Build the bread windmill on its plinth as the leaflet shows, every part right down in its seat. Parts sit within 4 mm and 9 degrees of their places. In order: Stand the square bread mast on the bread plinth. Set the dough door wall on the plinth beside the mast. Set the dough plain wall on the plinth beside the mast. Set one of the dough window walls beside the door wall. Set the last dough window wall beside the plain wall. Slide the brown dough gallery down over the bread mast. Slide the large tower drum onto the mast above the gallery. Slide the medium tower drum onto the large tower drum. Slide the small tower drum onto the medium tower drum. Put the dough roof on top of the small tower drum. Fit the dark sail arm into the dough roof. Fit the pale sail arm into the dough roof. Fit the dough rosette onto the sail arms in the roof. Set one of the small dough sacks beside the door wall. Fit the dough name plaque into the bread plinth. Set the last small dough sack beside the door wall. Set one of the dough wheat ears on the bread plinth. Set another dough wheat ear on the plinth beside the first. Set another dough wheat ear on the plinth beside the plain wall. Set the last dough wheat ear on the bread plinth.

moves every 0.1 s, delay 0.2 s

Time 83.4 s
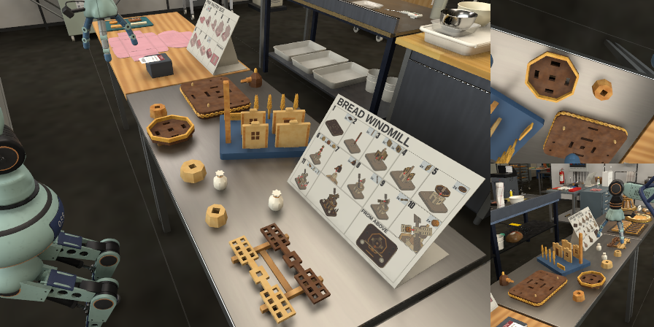C538 R398589507500600501476499597142t500418647i571541647m429541647e334550453

hold
R500497500
R500490500e500491500
R500482500e499482500
R501478500e499478501
R501478500e500479501
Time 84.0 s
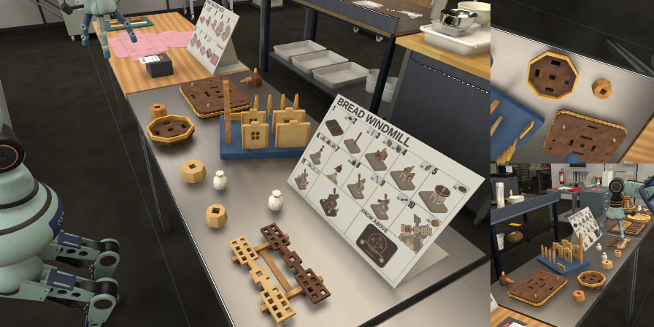C538 R398586507500600501476499597142t500418647i571541647m429541647e334549454

R500481500e499479500
R500489500e499485500
hold
hold
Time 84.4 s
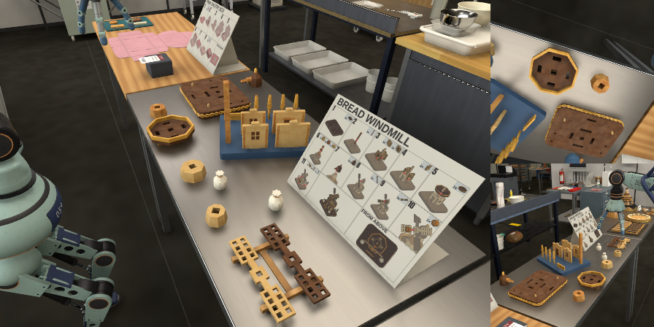C538 R398577507500600501477499597142t500418647i571541647m429541647e333539454

hold
hold
hold
B502501500
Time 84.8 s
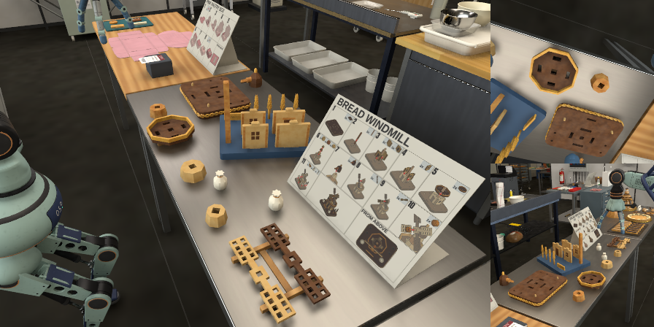C538 R398577507500600501477499597142t500418647i571541647m429541647e333538454

B507505500
B514511500
B522517500
B529522500
B536527500
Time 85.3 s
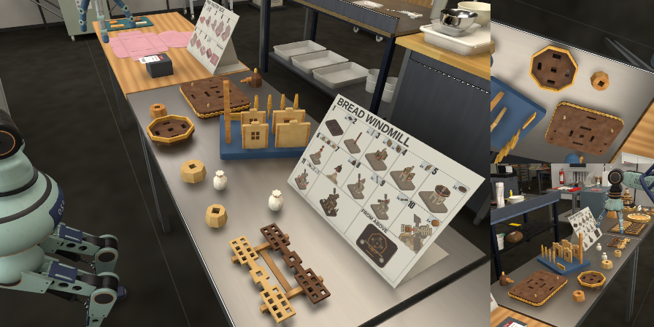C538 R400577509500600501477499597142t500418647i571541647m429541647e336538457

B540530501
B544533501
B546535500
B547535500
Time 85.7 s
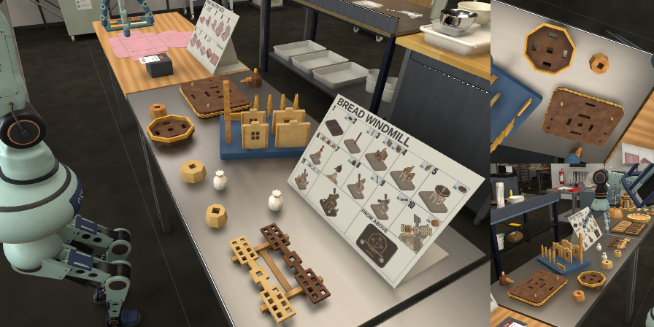C538 R412577524500600501476499597142t500418647i571541647m429541647e347538471

B547534501
B544533501
B540531500
B535527500
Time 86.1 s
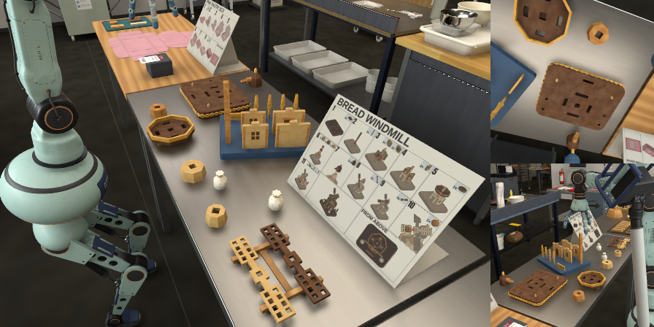C538 R429577544500600501476499597142t500418647i571541647m429541647e364538491

B530522500
B524517500
B516512500
B508506500
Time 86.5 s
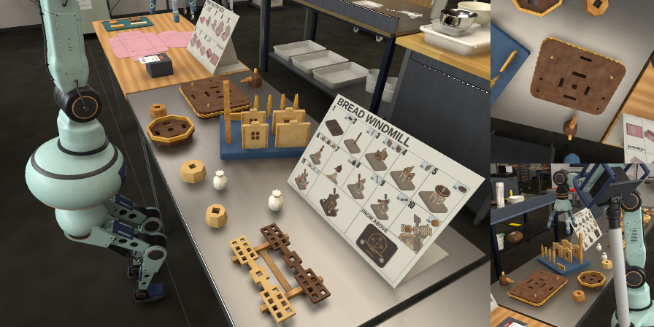C538 R441577560500600501476499597142t500418647i571541647m429541647e376538506

hold
hold
hold
hold
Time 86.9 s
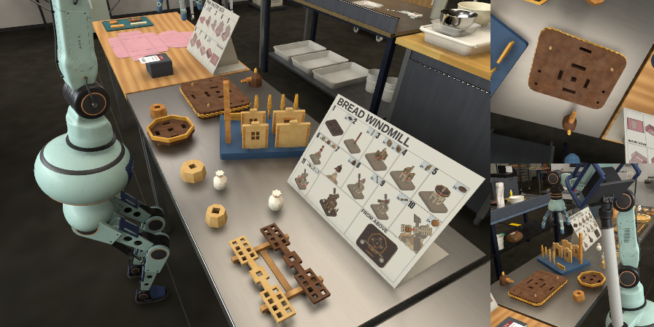C538 R445577564500600501476499597142t500418647i571541647m429541647e380538511

hold
hold
R501500497t500501500i499500500m501500500
R505503486500501500500t500512500i490494500m510494500
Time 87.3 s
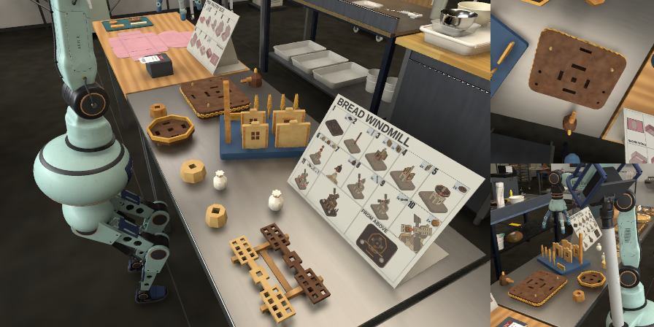C538 R445577564500600501476499597142t500418647i571541647m429541647e380538511

R511505472500502500500
R518508462500503500500t500511499i491495499m509495499
R524511457500504500500t500507499i491495499m509495499
R528513455499504500500t500506500i490495500m510495500
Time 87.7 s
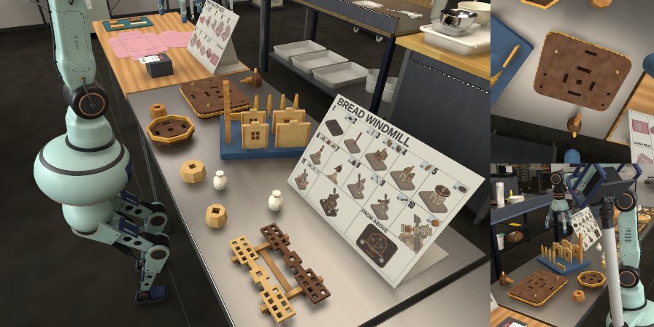C538 R447578558500600501478499597128t500428647i563536647m437536647e378537510

R531515454499503500500t500505500i490494500m510494500
R532516454499503500500t500505500i489494500m511494500
R532516454499504500500t500507500i490494500m510494500
R532518455499504500500t500508500i496497500m504497500
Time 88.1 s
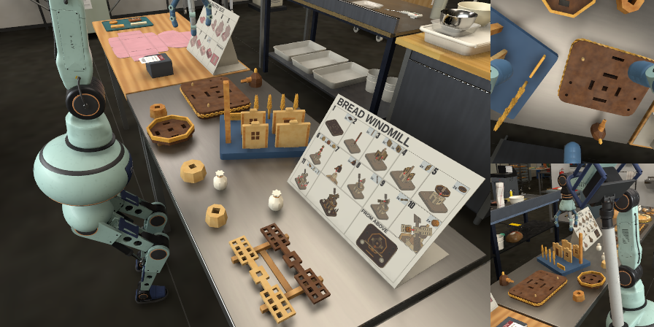C538 R459584538499600502483498599107t500436647i552530647m448530647e378537512

R533520455499503499500t500509500i496497500m504497500
R531521458499503499500t500509500i497498500m503498500
R528522462499503499500t500499500i499500500m501500500
R524523467499503500500t500504500i489494499m511494499
